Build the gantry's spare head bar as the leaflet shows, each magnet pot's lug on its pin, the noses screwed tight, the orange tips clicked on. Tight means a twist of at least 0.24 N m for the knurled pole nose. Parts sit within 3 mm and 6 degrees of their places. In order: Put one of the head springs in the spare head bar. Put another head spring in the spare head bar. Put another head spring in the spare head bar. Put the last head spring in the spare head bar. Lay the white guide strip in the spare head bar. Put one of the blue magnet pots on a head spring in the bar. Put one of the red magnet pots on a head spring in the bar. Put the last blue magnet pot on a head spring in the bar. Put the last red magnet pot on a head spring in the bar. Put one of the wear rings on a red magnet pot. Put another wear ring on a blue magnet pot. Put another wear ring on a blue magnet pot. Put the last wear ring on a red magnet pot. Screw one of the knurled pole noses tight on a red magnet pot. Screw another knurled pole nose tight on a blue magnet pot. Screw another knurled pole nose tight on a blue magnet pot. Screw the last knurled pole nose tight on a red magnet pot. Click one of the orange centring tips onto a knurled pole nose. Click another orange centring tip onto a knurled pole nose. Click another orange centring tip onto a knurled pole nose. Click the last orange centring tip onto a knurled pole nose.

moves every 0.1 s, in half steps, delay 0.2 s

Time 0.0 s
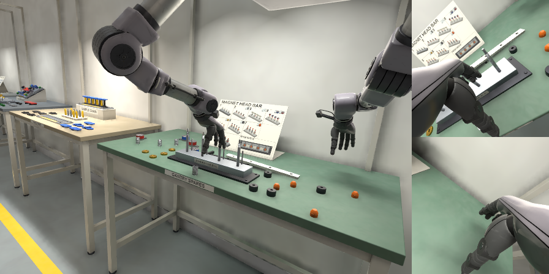C513 R637563493500600500561500579096t515488623i526605624m505606625r484606622l460602603e606491396 L509563475500600500439500421096t515512623i526395624m505394625r484394622l460398603e447487396

hold
L500486500
L500464500
L499436502
L499412502
L500414500
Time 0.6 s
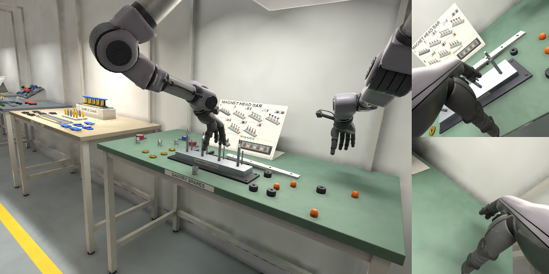C513 R637563493500600500561500579096t515488623i526605624m505606625r484606622l460602603e606491396 L509557475500600500439500421096t515512623i526395624m505394625r484394622l460398603e443482399

L500436500
L501464498
hold
hold
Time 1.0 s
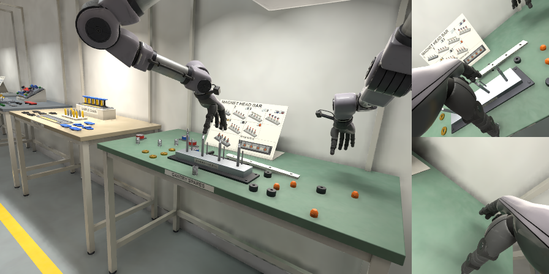C513 R637563493500600500561500579096t515488623i526605624m505606625r484606622l460602603e606491396 L509543475500600500439500421096t515512623i526395624m505394625r484394622l460398603e432469410

hold
hold
B498502497
B494508490
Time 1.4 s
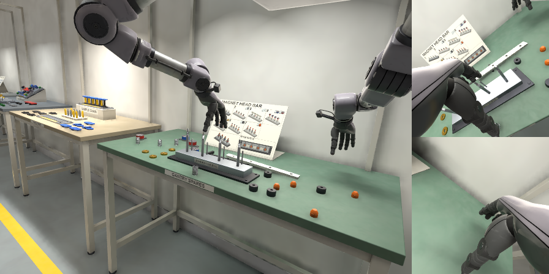C513 R637563493500600500561500579096t515488623i526605624m505606625r484606622l460602603e606491396 L509543475500600500439500421096t515512623i526395624m505394625r484394622l460398603e431469410

B488516481
B481524470
B475532461
B470539452
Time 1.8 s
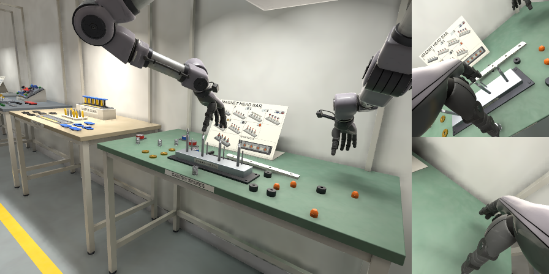C513 R636563488500600500565500576096t515488623i526605624m505606625r484606622l460602603e600491393 L507543477500600500435500424096t515512623i526395624m505394625r484394622l460398603e427469415

B466546444
B463550439
B461553435
B459557431
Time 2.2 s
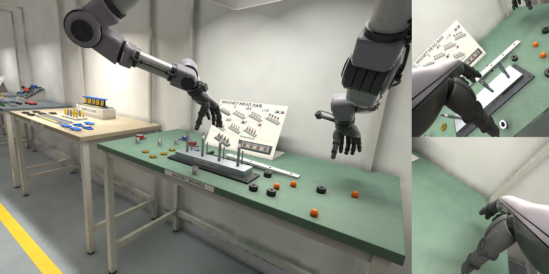C513 R631563474500600500576500565096t515488623i526605624m505606625r484606622l460602603e581491385 L502543482500600500424500435096t515512623i526395624m505394625r484394622l460398603e413469434

B458558429
B458558430
B459557431
B461554434
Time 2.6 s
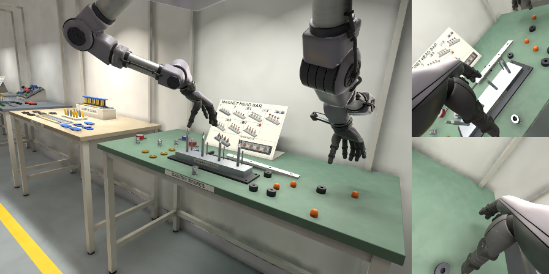C513 R620563456500600500587500549096t515488623i526605624m505606625r484606622l460602603e554491379 L496543490500600500413500451096t515512623i526395624m505394625r484394622l460398603e399469460

B463550438
B466546443
B469541450
B475533459
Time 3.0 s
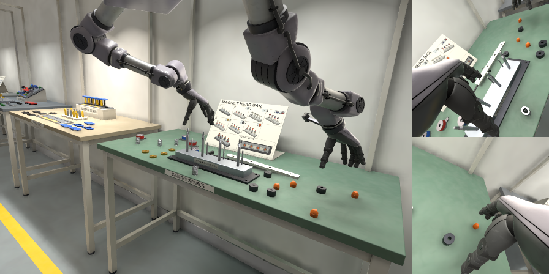C513 R609563442500600500595500532096t515488623i526605624m505606625r484606622l460602603e529491378 L493543498500600500405500468096t515512623i526395624m505394625r484394622l460398603e392469487

B481525468
B486518477
B492510488
hold
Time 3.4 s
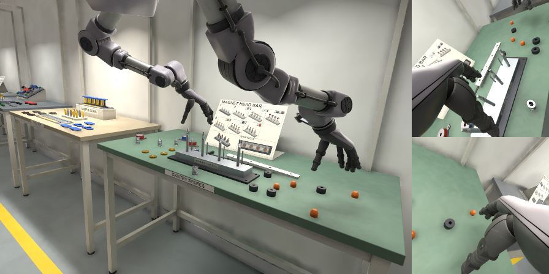C513 R601563436500600500597500523096t515488623i526605624m505606625r484606622l460602603e516491380 L491543503500600500403500477096t515512623i526395624m505394625r484394622l460398603e390469501

hold
hold
hold
hold
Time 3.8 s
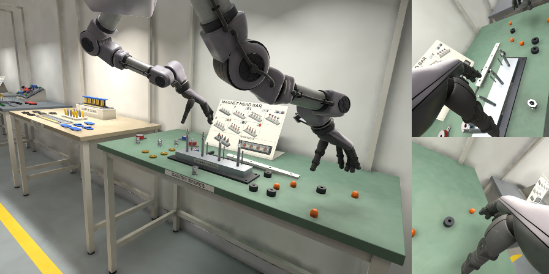C513 R601563435500600500597500522096t515488623i526605624m505606625r484606622l460602603e515491380 L491543503500600500402500478096t515512623i526395624m505394625r484394622l460398603e390469502

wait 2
Lr500502500
Lr502520501l502508504
Lr504552487l508536505
Lr505562457l512560485
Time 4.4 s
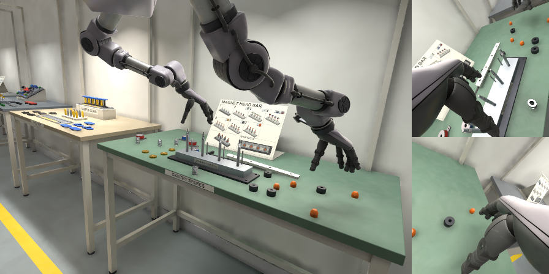C513 R601563435500600500597500522096t515488623i526605624m505606625r484606622l460602603e515491380 L491543503500600500402500478096t515512623i526395624m505394625r484400622l461400604e390469502

Lr503541447l510553457
Lr500514461l505527455
Lr500501484
Lr500500495l500499490
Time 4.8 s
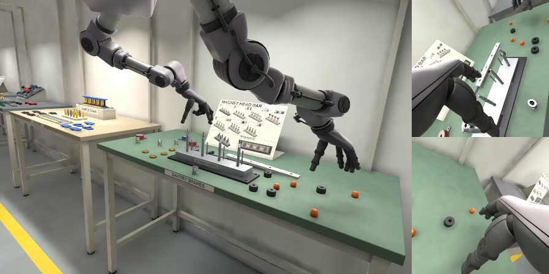C513 R601563435500600500597500522096t515488623i526605624m505606625r484606622l460602603e515491380 L491543503500600500403500478096t515512623i526395624m505394625r489460571l473464570e390469502

L499500502500498500500t500499501i500501501m500502500
L492504514500488500500t500495501i500505501m500505500
L482510529500474500500t500492501i499508501m500508500
L468516551500456500500t500490501i499509500m500510500
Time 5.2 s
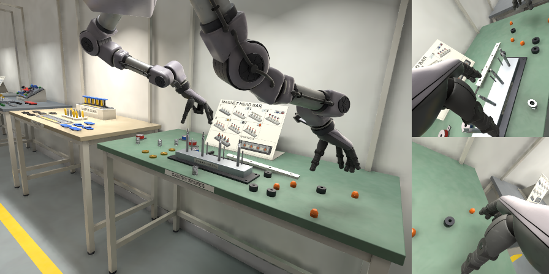C513 R601563435500600500597500522096t515488623i526605624m505606625r484606622l460602603e515491380 L491543504500600500403500475096t515510623i526398625m505396625r489460566l473463560e390468503

L458520568500442500500t500490501i500505499m500511500
L448524583500432500500t500490500i500503498m500511500
L445526588502428501500t500489500i500504499m500511500
L439528591502426501500t500489500i499507500m500511500
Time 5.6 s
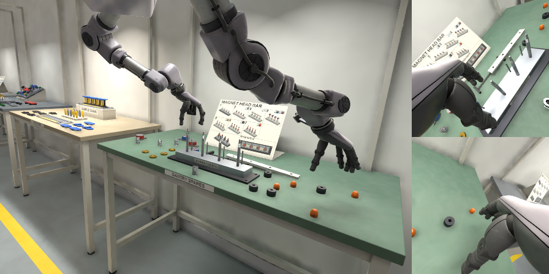C513 R601563435500600500597500522096t515488623i526605624m505606625r484606622l460602603e515491380 L483547517500600499419500441074t515498625i525408626m505409625r489460566l473463560e390462508

L435530594502428501500t500489500i499510500m500511500
L424532599502428501500t500490500i499511500m500511500
L419532600502430501500t500492500i499510500m500505500
L409534601502430501500t500498500i500504500m500504500
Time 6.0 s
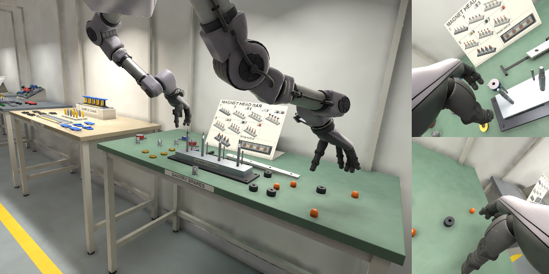C513 R601563435500600500597500522096t515488623i526605624m505606625r484606622l460602603e515491380 L469553536500600499459499409049t515485625i524418626m505423625r489460566l473463560e392457514

L403536602502432501500t500498500i500505500m500501500
L400536596502440501500t500497499i500503499m500503499r500500499
L396536596500444500500t500488498i499507499m500506499r500500497l500500498
L392536591500450500500t500499500i500501500m500501500r500500499l500499500
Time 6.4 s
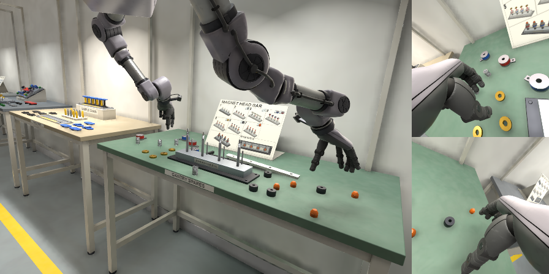C513 R601563435500600500597500522096t515488623i526605624m505606625r484606622l460602603e515491380 L450560556500600500504500400039t515480624i523425626m505427625r489460566l473463560e395453518

L391536585502456501500m500498501r500500501
L388536579501462503500l500500501
L388534574499468502500
L391532569500474500500
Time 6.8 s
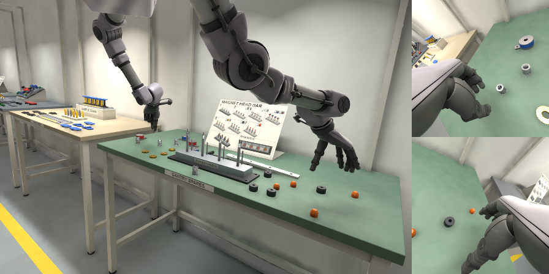C513 R601563435500600500597500522096t515488623i526605624m505606625r484606622l460602603e515491380 L428568574500600500535500406036t515479624i523427625m505427625r489460566l473462560e396457516

L399530560502480501500
L425524541502488501500
L453516527502494501500
L477508514
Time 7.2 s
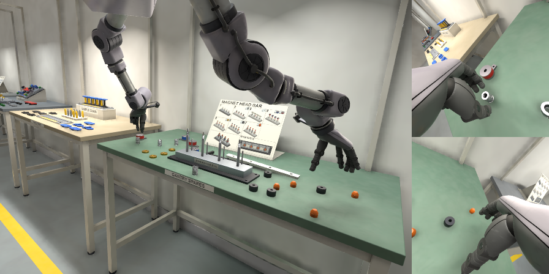C513 R601563435500600500597500522096t515488623i526605624m505606625r484606622l460602603e515491380 L408573586501600500549499413037t515479624i523427625m505427626r489460566l473463560e397466512

hold
hold
hold
hold
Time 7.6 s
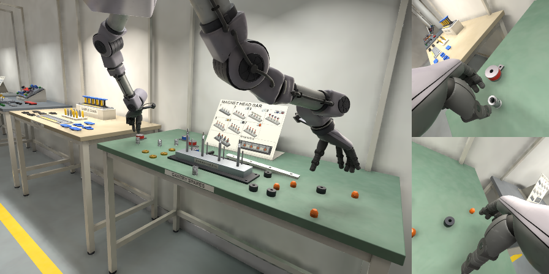C513 R601563435500600500597500522096t515488623i526605624m505606625r484606622l460602603e515491380 L405574588500600500550500413037t515479624i523427625m505427626r489460566l473463560e398468512

L505516503
L510532506t500497500i500502500m500502500
L511544505t500494500i499505500m500506500
L505544503
L500538500t500495500i499505500m500506500
